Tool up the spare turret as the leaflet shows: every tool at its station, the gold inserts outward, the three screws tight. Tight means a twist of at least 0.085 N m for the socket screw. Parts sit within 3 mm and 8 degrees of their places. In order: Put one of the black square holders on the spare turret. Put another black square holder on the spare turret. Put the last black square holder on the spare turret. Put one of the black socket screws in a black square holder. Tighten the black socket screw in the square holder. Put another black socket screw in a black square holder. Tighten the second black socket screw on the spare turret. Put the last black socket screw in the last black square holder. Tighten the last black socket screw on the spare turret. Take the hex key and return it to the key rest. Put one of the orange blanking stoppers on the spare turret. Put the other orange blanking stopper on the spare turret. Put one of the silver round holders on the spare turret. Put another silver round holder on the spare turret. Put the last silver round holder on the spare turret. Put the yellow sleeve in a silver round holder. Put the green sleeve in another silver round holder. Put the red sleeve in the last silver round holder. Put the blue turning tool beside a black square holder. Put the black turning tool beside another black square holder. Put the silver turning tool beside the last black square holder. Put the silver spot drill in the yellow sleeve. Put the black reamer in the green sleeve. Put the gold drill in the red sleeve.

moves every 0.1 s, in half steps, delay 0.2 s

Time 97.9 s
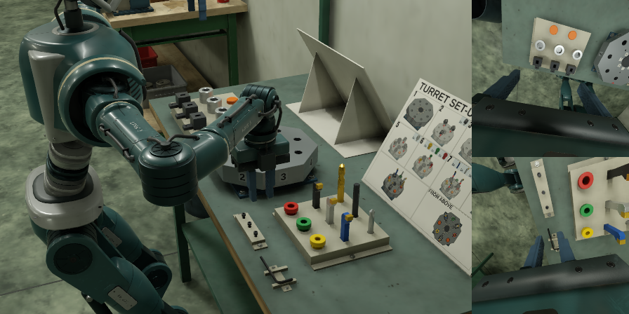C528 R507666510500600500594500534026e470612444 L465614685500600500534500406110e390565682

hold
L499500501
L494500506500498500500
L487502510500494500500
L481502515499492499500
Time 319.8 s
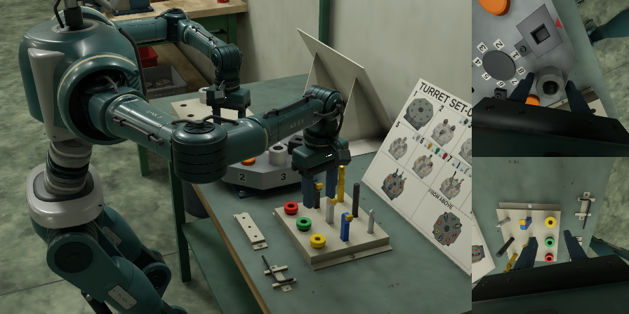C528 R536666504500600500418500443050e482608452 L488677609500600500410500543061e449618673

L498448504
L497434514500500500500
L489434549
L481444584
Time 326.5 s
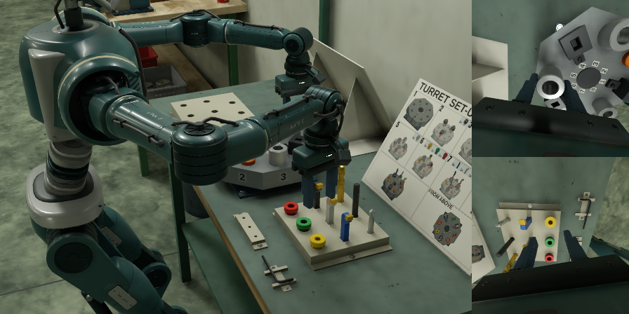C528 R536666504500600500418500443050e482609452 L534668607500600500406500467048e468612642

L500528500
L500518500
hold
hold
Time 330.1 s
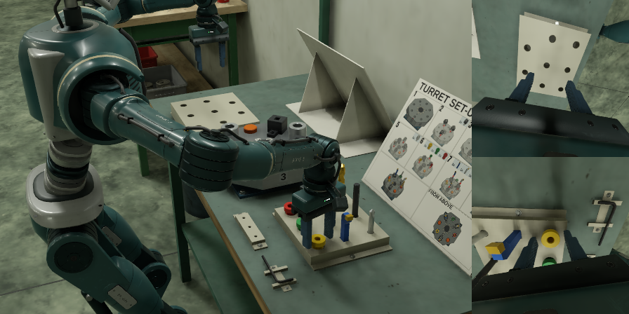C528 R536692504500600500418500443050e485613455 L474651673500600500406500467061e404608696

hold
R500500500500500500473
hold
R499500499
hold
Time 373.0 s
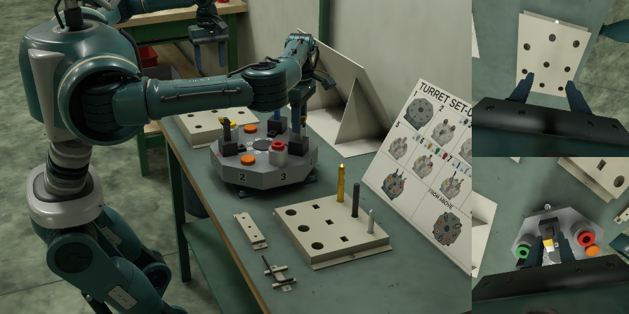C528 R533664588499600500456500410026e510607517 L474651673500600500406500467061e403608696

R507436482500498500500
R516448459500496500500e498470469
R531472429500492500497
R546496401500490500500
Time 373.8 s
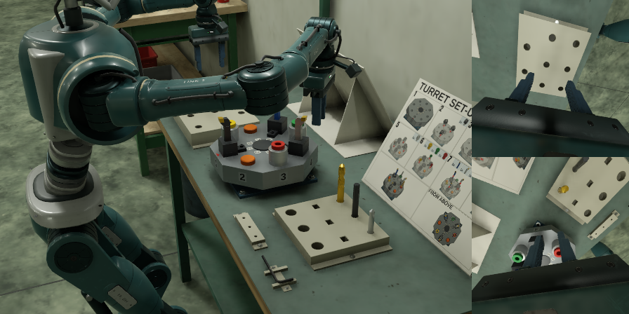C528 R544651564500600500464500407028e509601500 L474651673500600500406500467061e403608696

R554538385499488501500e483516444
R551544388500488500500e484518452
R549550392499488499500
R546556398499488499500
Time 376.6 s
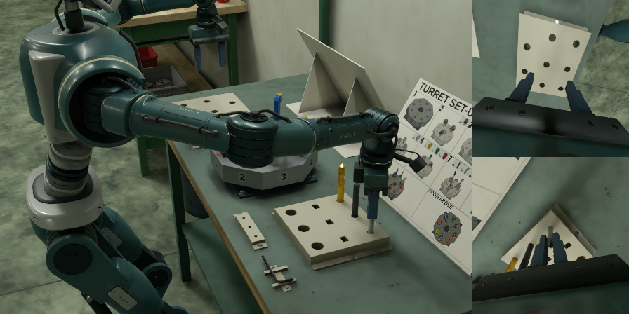C528 R567682515500600500482500402011e503617479 L474651673500600500406500467061e403609696

R470404535500494500500
R451408555500490500500e497462494
R437422574501488501500e500462503
R430438586501486501500
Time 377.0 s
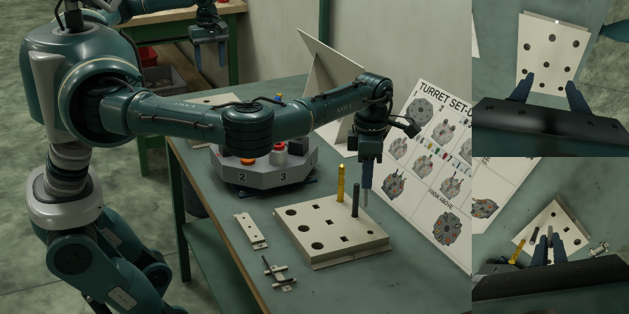C528 R562664520500600500485500401011e502610476 L474651673500600500406500467061e403609696

R429452590499486501500
R426460593499486501500
R423468593501484501500
R419474594501484501500e515480541
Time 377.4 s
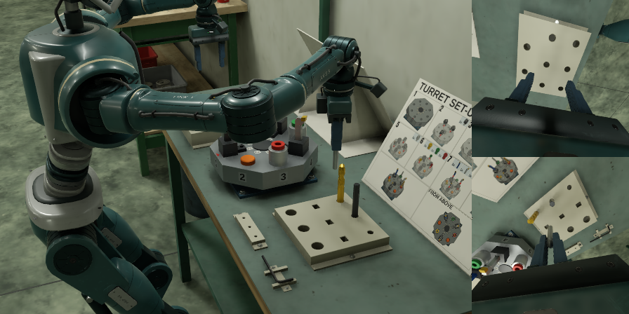C528 R547651539500600499495499400011e502604478 L474651673500600500406500467061e403609696

R419478597501486501500e517480553
R418482600500484500500e518484563
R418486600500484500500e517486570
R419490597501484501500e514484575
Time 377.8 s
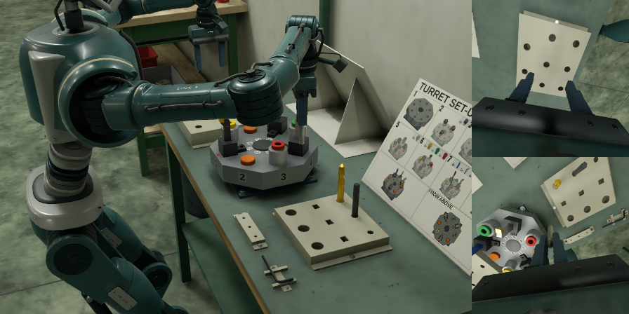C528 R530645559500600500506500400011e505600487 L474651673500600500406500467061e403609696

R419492597501484501500
R419494597501484501500
R419496597500486500500
R421502597500486500500
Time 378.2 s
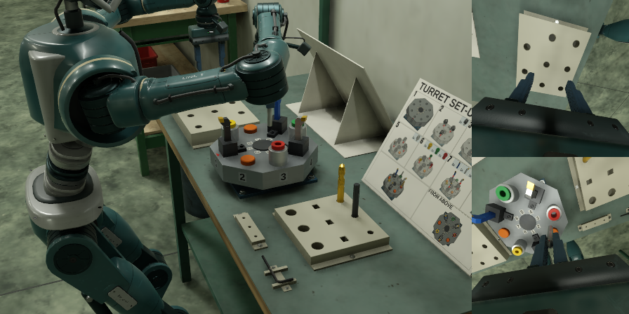C528 R512643581500600500519500402011e508597504 L474651673500600500406500467061e403609696

R423508596503484500500e488492597
R432522585503486500500
R443534568500490500500
R465540542500494500500
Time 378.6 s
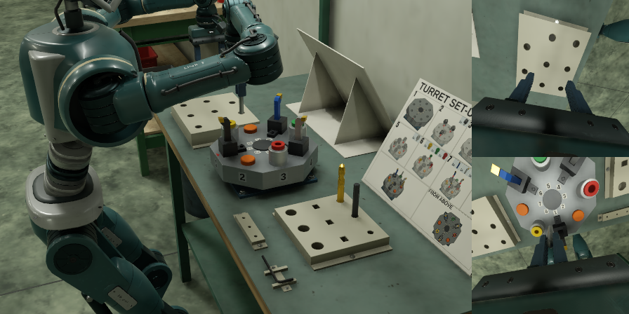C528 R495645601500600500530500404011e507596525 L474651673500600500406500467061e403609696

R487532518
R497518503
hold
R500500500
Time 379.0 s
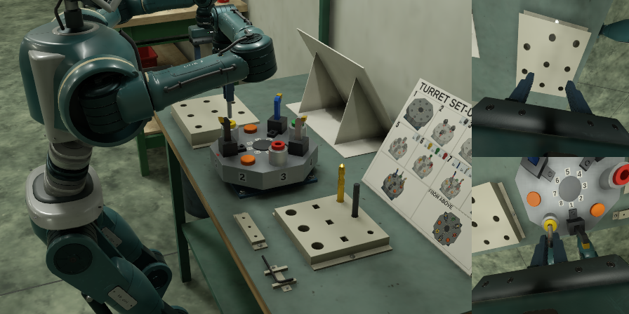C528 R489652609500600500533500406011e505599536 L474651673500600500406500467061e403609696

R500498500500498500500
hold
R500500500
hold
R497508500
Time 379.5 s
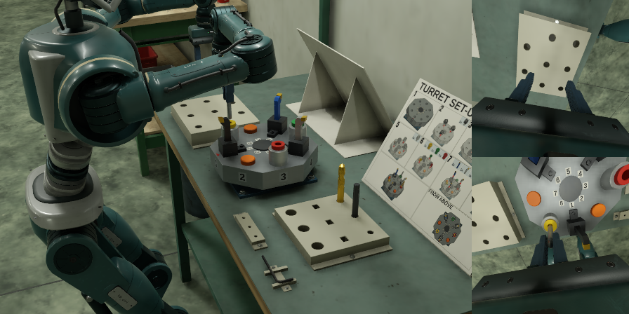C528 R488652609500600500534500406011e505599536 L474651673500600500406500467061e403609696

R497516500
R497524500
R500528500
R500538500
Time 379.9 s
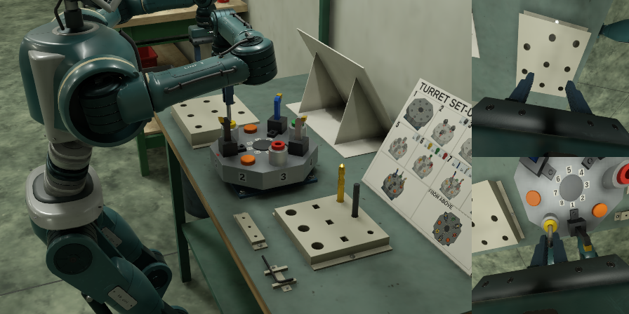C528 R488655609500600500534500406011e505600536 L474651673500600500406500467061e403609696

R500544500
R500540500
R500530500e500510503
R500514500
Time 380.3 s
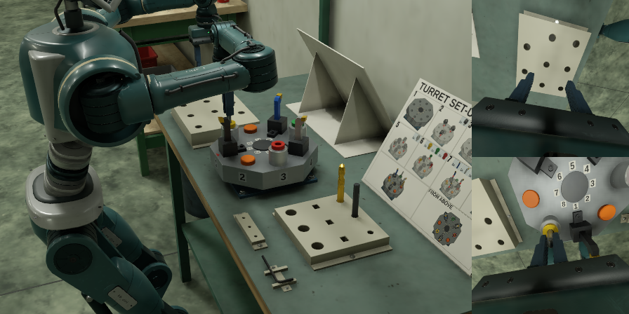C528 R488663609500600500534500406011e506604536 L474651673500600500406500467061e403609696

R500504500
hold
hold
R500500500
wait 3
R500500500500500500514
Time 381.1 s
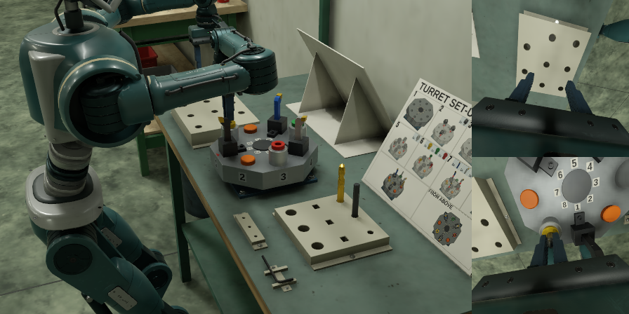C528 R488666609500600500534500406011e506606537 L474651673500600500406500467061e403609696

hold
R500502500
hold
hold
hold
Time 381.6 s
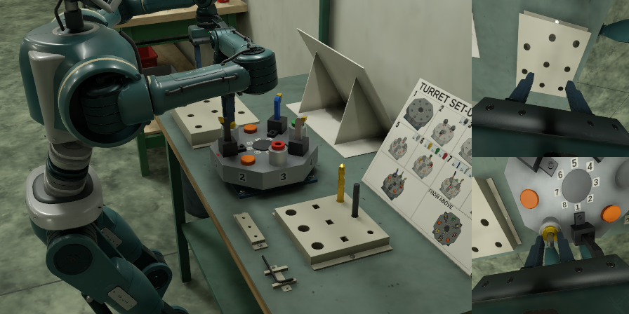C528 R488666609500600500534500406025e506606537 L474651673500600500406500467061e403609696

R500484500
R501466499500500500505
R503446497
R507434493
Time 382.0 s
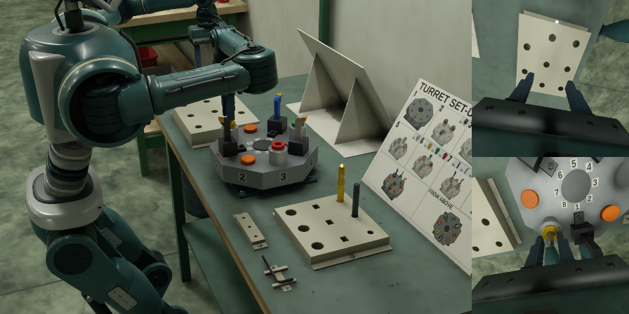C528 R488663609500600500534500406025e506605537 L474651673500600500406500467061e403609696

R532432470
R555444442
R573466420e515486414
R584486409e512494403
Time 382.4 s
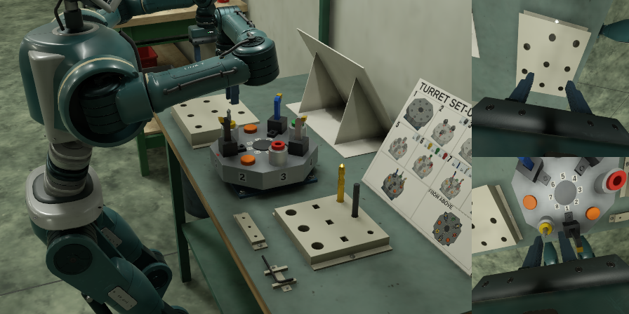C528 R493650605500600500534500406030e506599533 L473651673500600500406500467061e403609696

R588500404
R588506404
R590512403
R590516403
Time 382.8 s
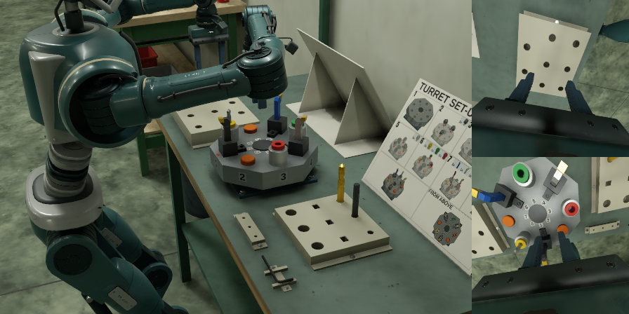C528 R511647585500600500534500406030e509598513 L474651673500600500406500467061e403609696

R590518403e489512428
R590520406e487512437
R588524407e486514445
R588530404e487514454
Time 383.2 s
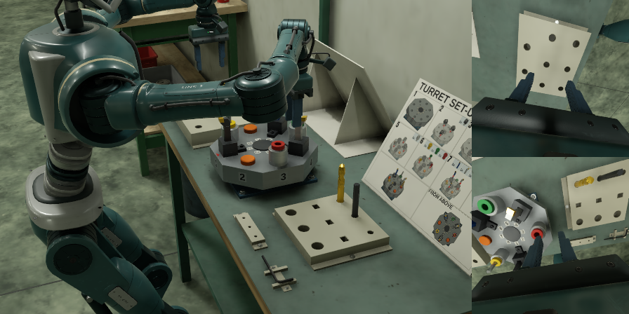C528 R530651564500600500534500406030e508602494 L474651673500600500406500467061e403609696

R588536407
R587546409
R577560418
R564570434
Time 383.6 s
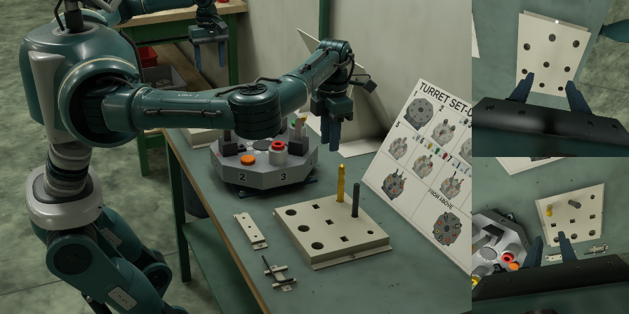C528 R550658543500600500534500406030e505605484 L474651673500600500406500467061e403609696

R541574458
R516570485
R504566499e500520503
R500562503
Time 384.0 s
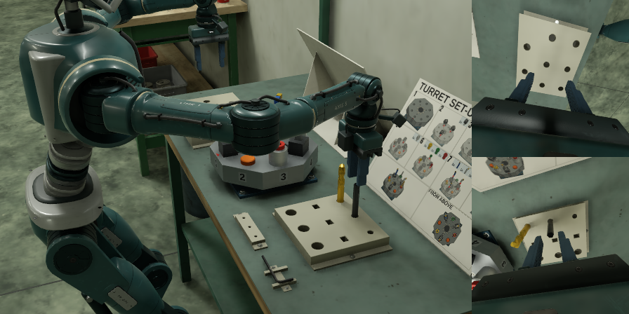C528 R561673531499600500534500406030e504612482 L474651673500600500406500467061e403609696

R499552501
R499538501
R500520500
hold
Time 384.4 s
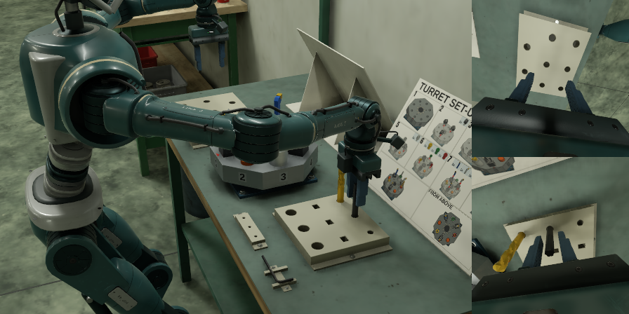C528 R561685531500600500534500406030e505617483 L474651673500600500406500467061e403609696

hold
R499500501
R499500501500500500476
R500500503
R500500503
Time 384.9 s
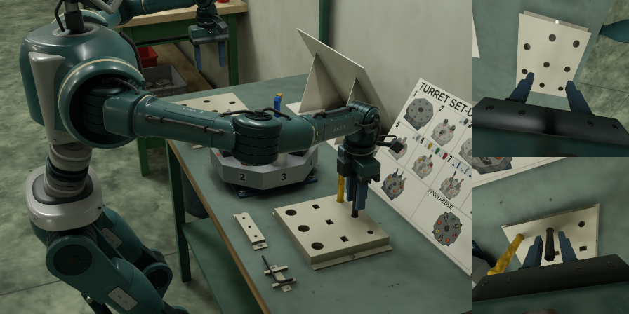C528 R561687531500600500534500406030e505618483 L474651673500600500406500467061e403609696

hold
hold
hold
hold
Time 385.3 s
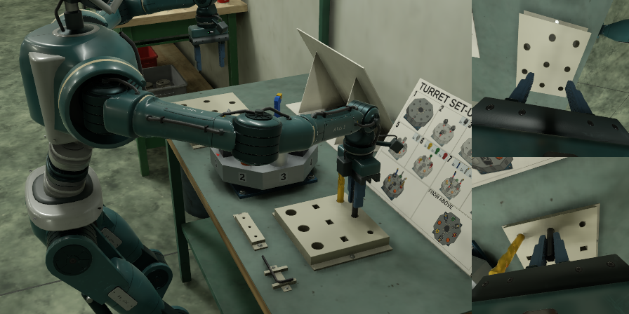C528 R561687531500600500534500406013e505618484 L474651673500600500406500467061e403609696

R500488500
R500470500
R500450500
R500434503
R497414511
R492398521e504456507
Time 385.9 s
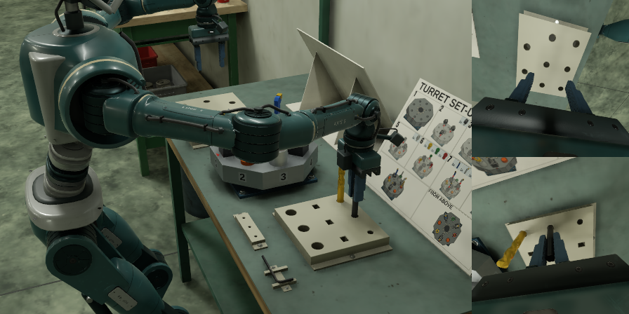C528 R561681532500600500534500406013e505616483 L474651673500600500406500467061e403609696

R486392541e505450520 Le499496501
R479396562e508454531
R470412579e513462548
R467424593e511464555
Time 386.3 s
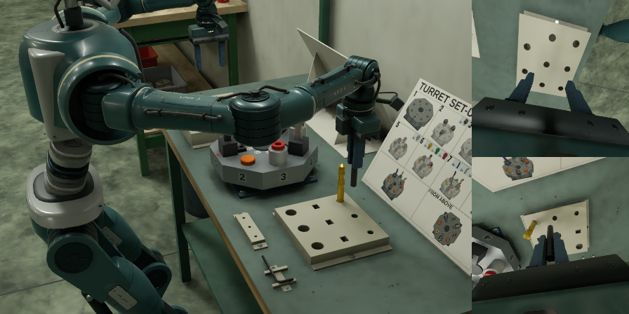C528 R560660537500600500534500406013e505607485 L474651673500600500406500467061e403608696

R462440602e513470568
R462452608e510476574
R461464612e507478582
R459474614e504480588
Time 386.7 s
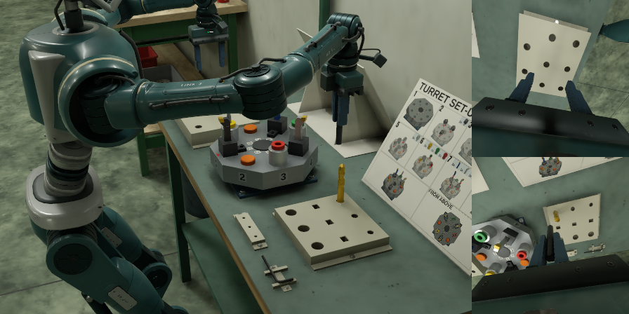C528 R552643556500600500534500406013e508600496 L474651673500600500406500467061e403609696

R458484618e498486593
R461494618e492494596
R459510616e488500600
R461528609e484510593
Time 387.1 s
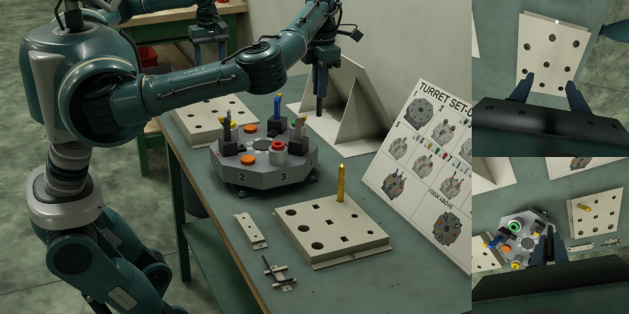C528 R544637580500600499534499406013e508596516 L474651673500600500406500467061e403609696

R468550586e487524573
R482564556e492534544
R492556527e498528518
R496538510e501518504
